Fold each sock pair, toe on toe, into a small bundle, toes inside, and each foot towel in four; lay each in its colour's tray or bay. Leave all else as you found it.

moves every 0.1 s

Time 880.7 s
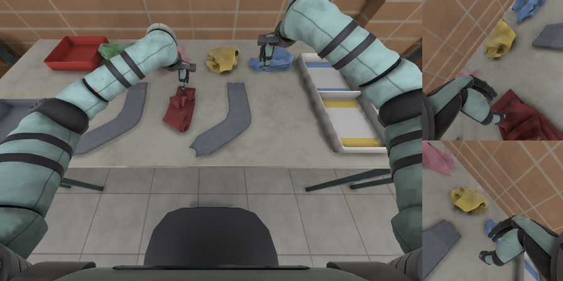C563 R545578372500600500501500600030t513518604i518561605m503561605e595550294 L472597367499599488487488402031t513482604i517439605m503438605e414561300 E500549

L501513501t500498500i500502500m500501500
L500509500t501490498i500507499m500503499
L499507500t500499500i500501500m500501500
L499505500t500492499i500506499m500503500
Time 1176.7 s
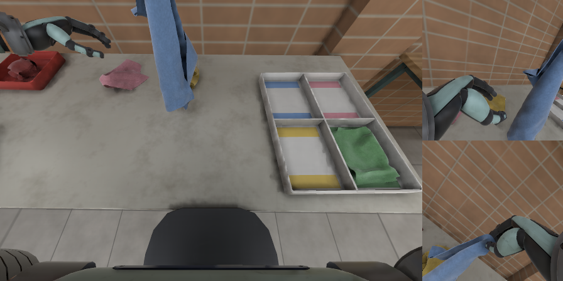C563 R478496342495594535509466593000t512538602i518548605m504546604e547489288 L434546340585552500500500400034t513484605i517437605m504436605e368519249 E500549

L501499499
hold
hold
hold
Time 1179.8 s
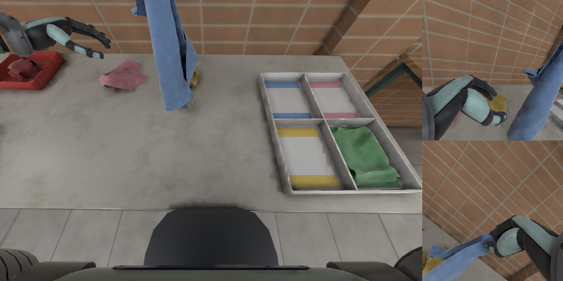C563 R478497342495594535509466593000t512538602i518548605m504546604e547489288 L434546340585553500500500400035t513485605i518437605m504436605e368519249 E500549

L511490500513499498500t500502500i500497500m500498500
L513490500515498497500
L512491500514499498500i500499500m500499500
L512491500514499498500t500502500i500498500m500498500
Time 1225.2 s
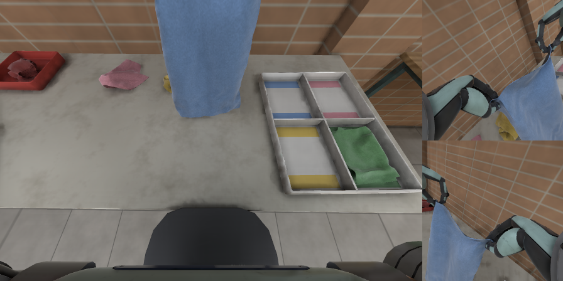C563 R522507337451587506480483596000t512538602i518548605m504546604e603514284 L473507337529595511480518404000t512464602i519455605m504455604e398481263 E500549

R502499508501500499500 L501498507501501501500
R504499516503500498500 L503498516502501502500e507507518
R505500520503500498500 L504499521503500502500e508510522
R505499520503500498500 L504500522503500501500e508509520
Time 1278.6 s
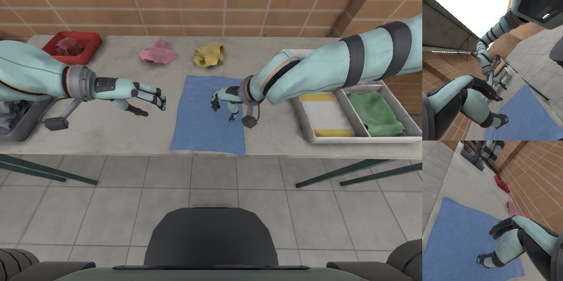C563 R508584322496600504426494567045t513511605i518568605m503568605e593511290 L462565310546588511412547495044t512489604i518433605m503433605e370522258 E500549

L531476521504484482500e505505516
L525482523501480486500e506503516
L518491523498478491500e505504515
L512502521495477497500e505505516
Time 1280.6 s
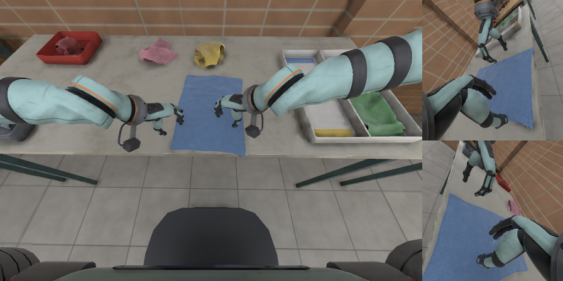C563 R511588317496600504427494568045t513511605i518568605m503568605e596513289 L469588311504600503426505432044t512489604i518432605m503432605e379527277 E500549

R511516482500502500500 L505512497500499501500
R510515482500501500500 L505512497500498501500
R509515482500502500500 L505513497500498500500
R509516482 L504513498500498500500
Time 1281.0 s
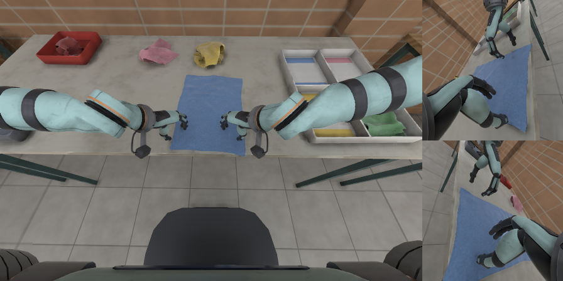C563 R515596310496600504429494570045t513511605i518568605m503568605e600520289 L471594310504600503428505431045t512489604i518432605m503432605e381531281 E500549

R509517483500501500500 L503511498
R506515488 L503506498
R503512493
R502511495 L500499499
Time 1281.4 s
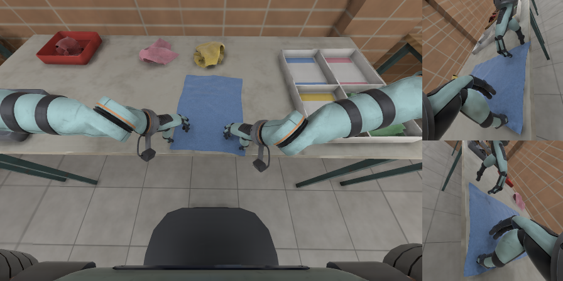C563 R517602306496600504430494571045t513511605i518568605m503568605e603527288 L471597310503600503429505430045t512489604i518432605m503432605e382534282 E500549

R502511496
R501508498
R501505499
R501506499t500499500
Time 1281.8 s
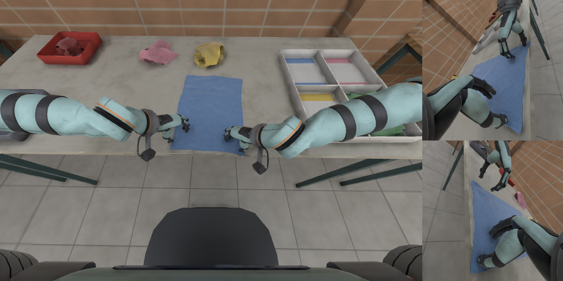C563 R518605306496600504430495571044t512511604i518568605m503568605e603530289 L471597310504600503429505430045t512489604i518432605m503432605e382535283 E500549

R501507499t500501500i500498500m500498500
Rt501504500i500497500m500499500
Rt501500501i500498500m500498500
Rt501506500i500497500m500498500
Rt501501501
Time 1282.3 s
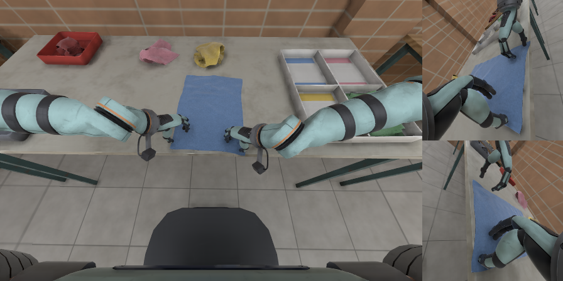C563 R518605305497600503430496571040t512513604i518565605m503566605e603530290 L471597310504600503429505430045t512489604i518432605m503432605e382535283 E500549

Rt501506500i500496500m500498500
Rt502513499i499492499m500496499
Rt501503501i500498500m500497500
Rt501507500i500496500
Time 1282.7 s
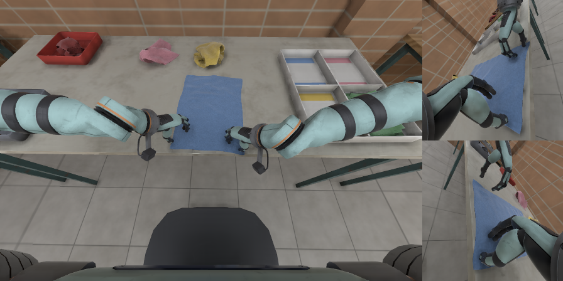C563 R518605305497600503430496571033t512516604i518560606m503562605e603530290 L471597310503600503429505430045t512489604i518432605m503432605e382535283 E500549

Rt501498501i500503501
Rt501503500i500498500
Rt501507500i500495499m500498500
Ri500495499
Rt502512498i500494498m500496499
Rt502515497i500493498m500496498
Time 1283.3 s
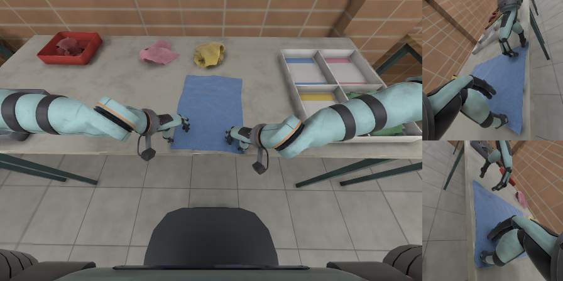C563 R518605305497600503430496571026t512519603i518555604m503560605e603530290 L471597310503600503429505430045t512489604i518432605m503432605e382535283 E500549

Rt503520495i500490497m500494498
Rt502513497m500495499
R500503500t501510498i499492498m500495500
Rm500496500
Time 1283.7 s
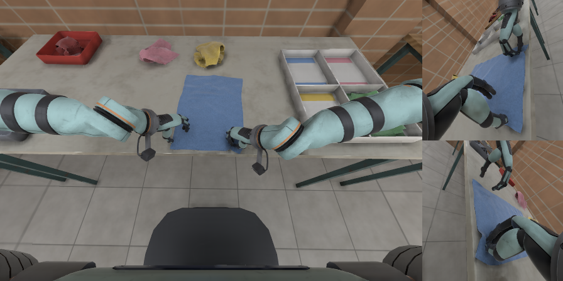C563 R518606305496600504430494571000t514537599i518545601m503553602e603531289 L471597310504600503429505430045t512489604i518432605m503432605e382534282 E500549

Rt500501500i500498500m500498501
Rt500501500i500498500m500498501
Rt500499501i500499501
Rt501503500i500496500m500498501
Rm500498501
Rt501509497i500492498m500496500
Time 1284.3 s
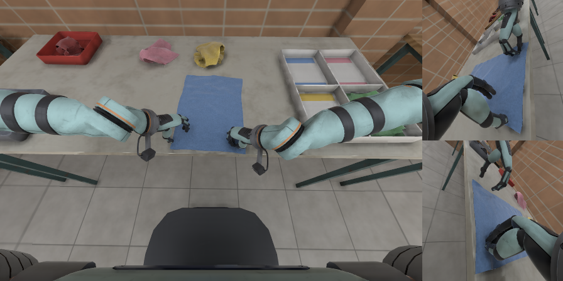C563 R518606305496600505430494571000t513536601i517544603m503550603e603531289 L471597310504600503429505430045t512489604i518432605m503432605e382534283 E500549

hold
Rt502512495i499491497m500495499
Rt502512495i499490496m500496499
Rm500497499
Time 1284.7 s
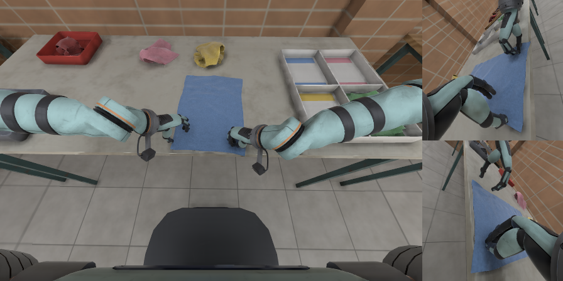C563 R517606305496600505430494571000t512538601i517543603m503545603e603531289 L471597310504600503429505430045t512489604i518432605m503432605e382534283 E500549

Rt501494503i500504502m500504502
Rt502500501i499500500m500502501
Rt501497503i500506502m500499502
hold
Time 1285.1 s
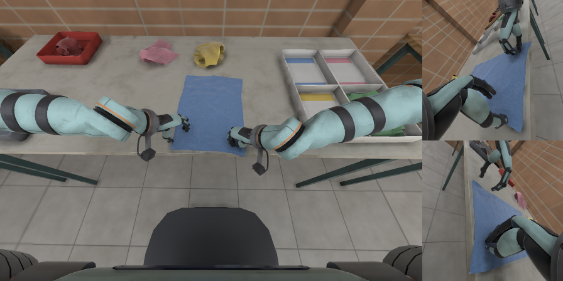C563 R518606305496600505430494571000t512537602i518545604m503546604e603531289 L471597310503600503429505430045t512489604i518432605m503432605e382534283 E500549

Rt501499503
Rt501500502m500497501
Rt501501502m500496501
R500504500t501502500m500495500e496499503
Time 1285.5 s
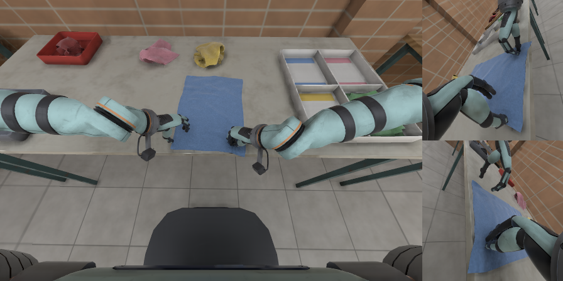C563 R518605306496600505429494571000t511539604i518549605m503544605e603531289 L471597310504600503429505430045t512489604i518432605m503432605e382535283 E500549

R500501501499501500500t502507497i499494498m500497498e497498502
R499498502t503518493i499487496m501494497e499499501
R499494502t504525488i499482493m501492495e497495501
R498490502t503523489i499484493m501492496e496491501
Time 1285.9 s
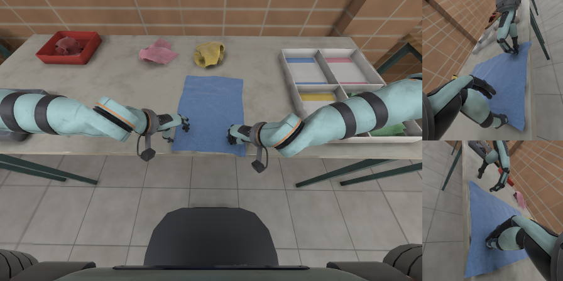C563 R517604306496600504430494571000t512542604i515547605m504541604e602528289 L471596310503600503429505430045t512489604i518432605m503432605e382534282 E500549

R498490502i500483493e498493500
R498493501t504523489
R499496500t502510496i503491497m499497499
Rt501505497i504492497m499498499
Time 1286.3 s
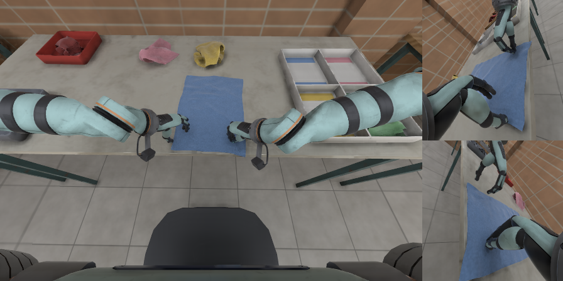C563 R516601307496600504430494571000t513541604i515547606m504540605e601526289 L471596310503600503429505430045t512489604i518432605m503432605e382534282 E500549

Rt501503498i503494498m499499500
Rt501503498
Rt503519489i499485493m501494496
Rt503520490m501494496
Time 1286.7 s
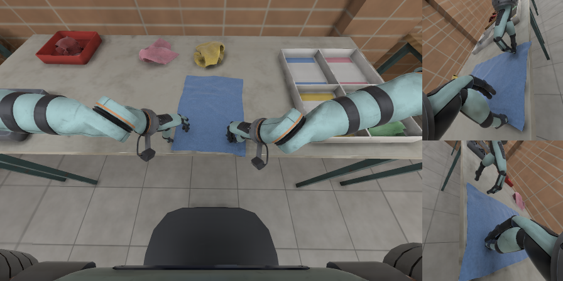C563 R516601307496600504430494571000t513542603i520545605m504539604e601526289 L471596310503600503429505430045t512489604i518432605m503432605e382534282 E500549

R499500499t503520489i498484492 L499499499
Rt502519490i496486494
hold
Ri499484493
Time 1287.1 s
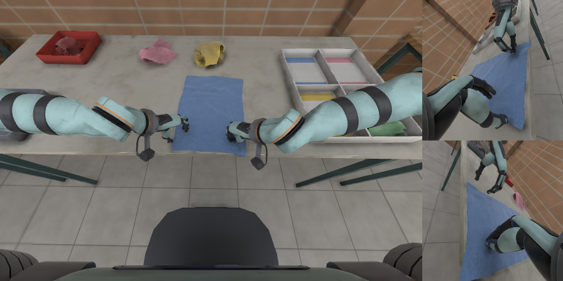C563 R516602307496600504430494571000t513542603i516547606m505539604e601526289 L471596310504600503429505430045t512489604i518432605m503432605e382534282 E500549

hold
Rt502518490
R501499499t501511494i503487494m499499498
Rt500501499i503492497m499503500
R501499498t500487502i503503500m500512502
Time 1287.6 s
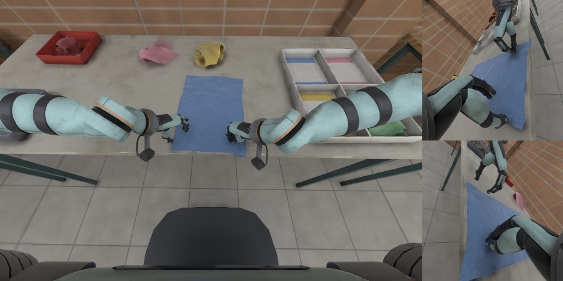C563 R516602307496600504430494571000t513541603i517547605m504540603e601526289 L471596310503600503429505430045t512489604i518432605m503432605e382534282 E500549

R502499498t500491502i501500500m500507502
R502499498t500487502i500505500m500511502
R501500498t500495501i500501500m499503501
R501500498t500492500i500507500m500507500
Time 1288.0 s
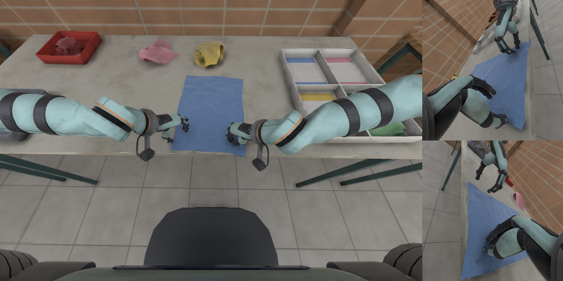C563 R517602306496600504430494571008t513529605i518550605m504550605e602527289 L471596310503600503429505430045t512489604i518432605m503432605e382534282 E500549

R502499498t500489500i500511500m500511500
Rt500484500i500516500m500513500
Rt500482500i500517500m500515500
Ri500513500m500513500
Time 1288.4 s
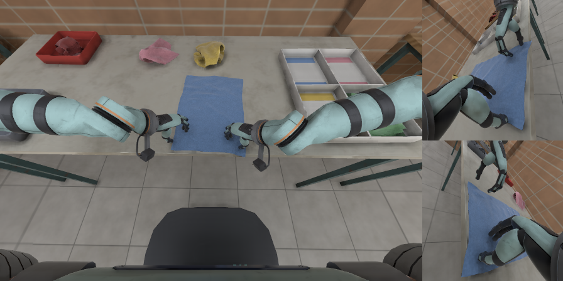C563 R517602306496600504430494571041t513512605i518567606m504566605e603527288 L471596310503600503429505430045t512489604i518432605m503432605e382534282 E500549

hold
hold
R500501499
R500504499
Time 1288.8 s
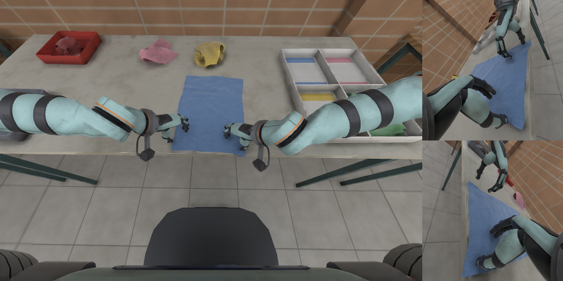C563 R517603306496600504430494571052t513507605i518572605m504572605e602527289 L471597310503600503429505430045t512489604i518432605m503432605e382534282 E500549

R500506499t500499500
R501506499
R501506500
R501507500
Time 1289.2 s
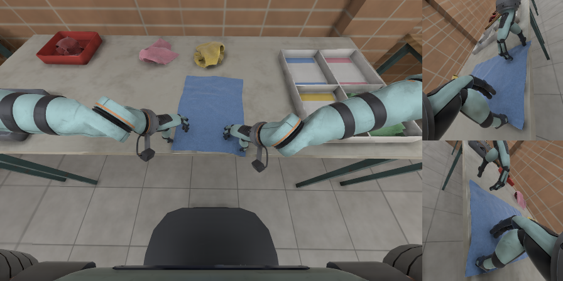C563 R517605307496600504430495571052t513507605i518572605m504572605e602529290 L471597310504600503429505430045t512489604i518432605m503432605e382534283 E500549

R501508500
hold
hold
L501499500
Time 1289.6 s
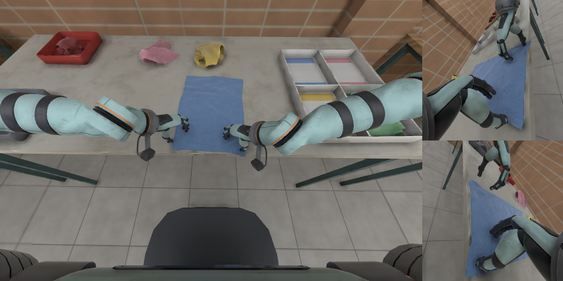C563 R517605307497600503430496571053t512506604i518572605m504572605e602529290 L471597310504600503429505430045t512489604i518432605m503432605e382535283 E500549

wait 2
Rt500502500i500499500m500499500
Rt500507500i500497500m500498500
Rt501513500i500493500m500496500
Rt501521498i500488499m500493499
R501507500i500489499m500493499
